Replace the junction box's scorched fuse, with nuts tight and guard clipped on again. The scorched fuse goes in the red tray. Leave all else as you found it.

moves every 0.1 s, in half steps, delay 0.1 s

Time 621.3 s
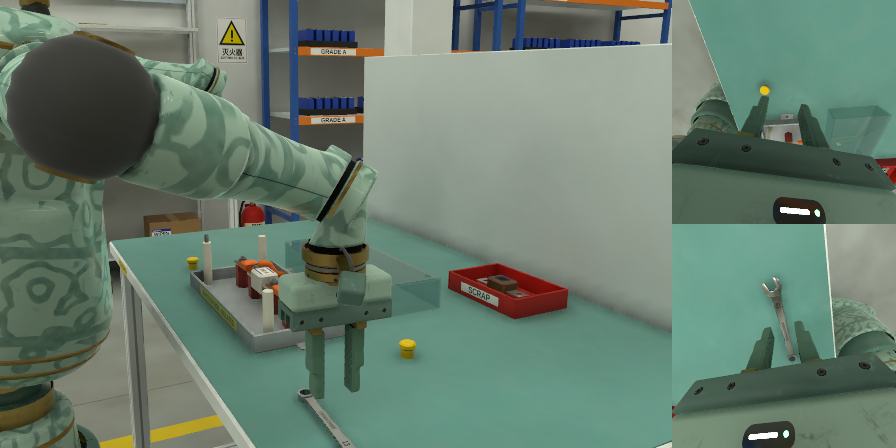C513 R500583412501600499408501461031e460504357 L432556586501600499597499525042e365496612

R501520502 L492496514502476501500
R500508500 L497500505500488500500
R500502500 L498500501
hold
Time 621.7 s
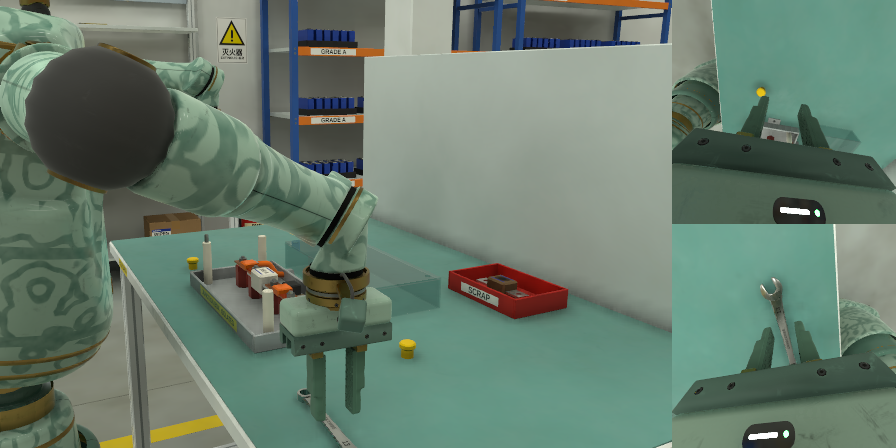C513 R500588412501600499408501461031e462505358 L431556589500600500589500547042e362496611

hold
R500500500
R499512502502498501500
R500524506
R501528504
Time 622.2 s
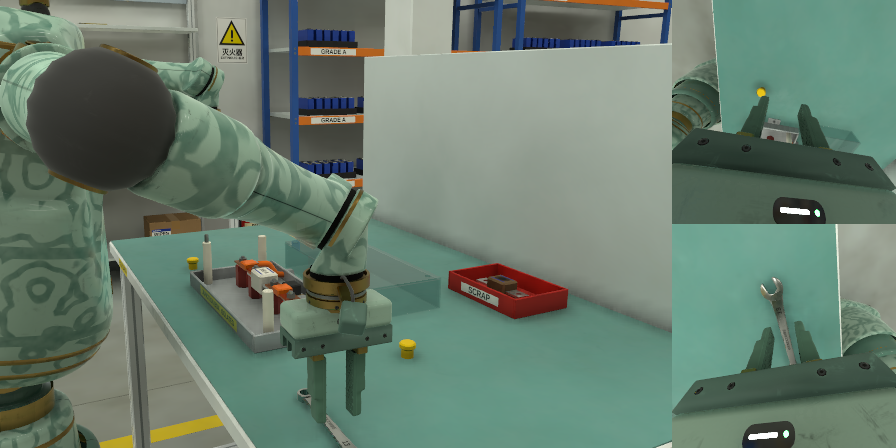C513 R500589412501600500408501460031e462505358 L431556589500600500589500546042e362496611

R501526502
R499518502
R499510502
R498504499
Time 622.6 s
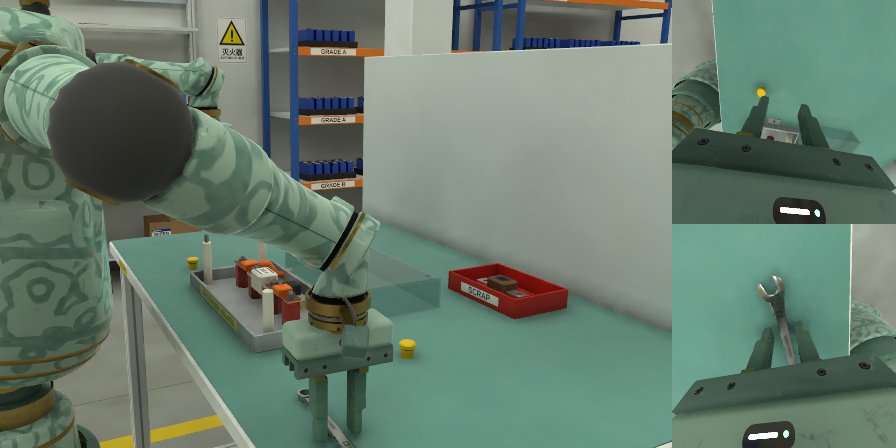C513 R500595413501600500408501460031e465508360 L431556589500600500589500546042e362496611

hold
hold
R500500500502500501470
hold
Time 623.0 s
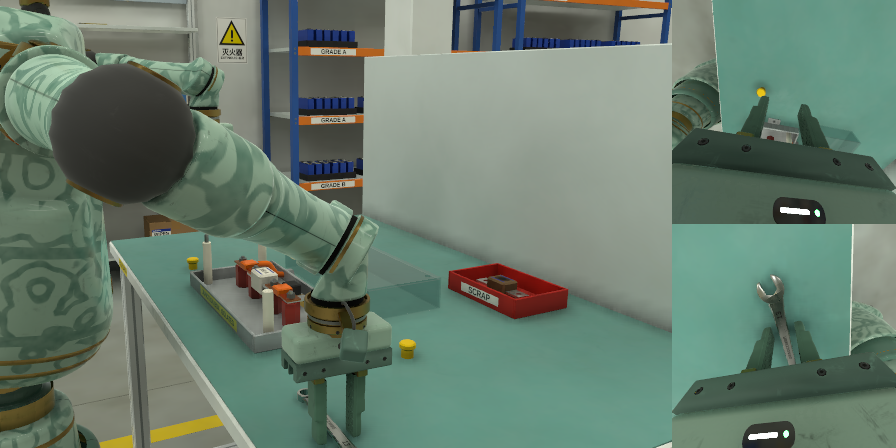C513 R500596413501600500408501460031e465508360 L431556589500600500589500546042e362496611

hold
hold
R500496500
R500482500
R500464500
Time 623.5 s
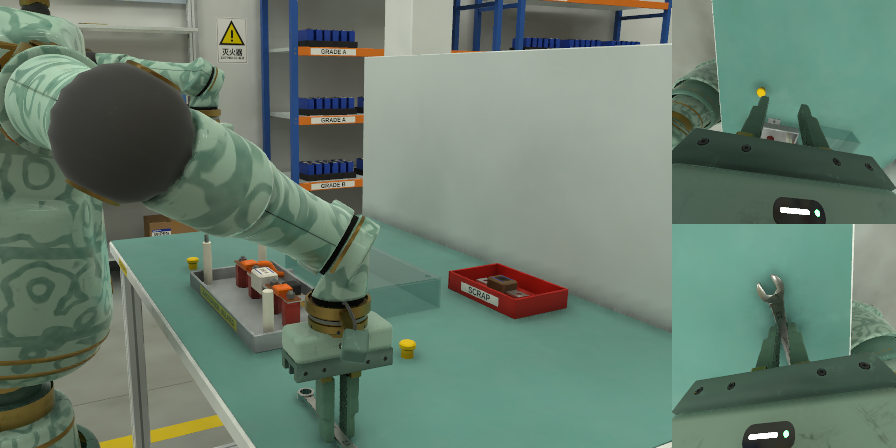C513 R500595413500600501408501460014e465508360 L431556589500600500589500546042e362496611

R498456499
R498456499
R500468500
R500480500
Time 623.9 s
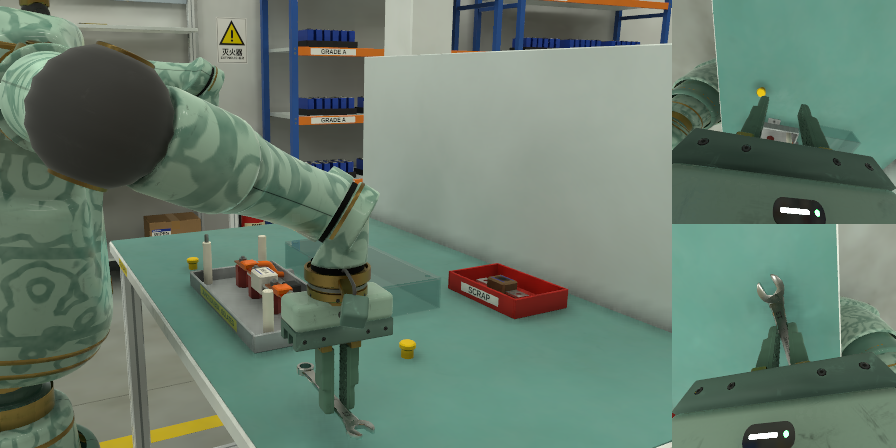C513 R500585413501600501408501460014e461505358 L431556589500600500589500546042e362496611

hold
hold
hold
R501476498500486500500
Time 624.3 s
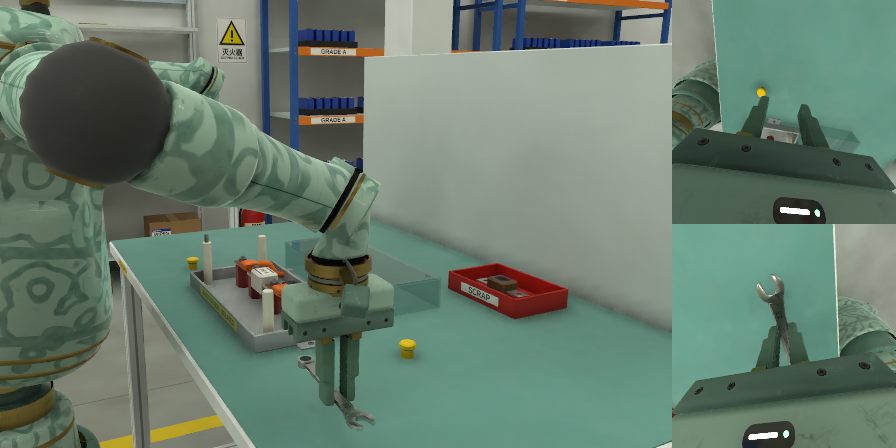C513 R500584413500600501408501460014e461504358 L431556589500600500589500546042e362496611

R500448500500470500500
R496422507500454500500e486494490
R491408520500438500500e493500496
R474424551498434501500 Le502494501
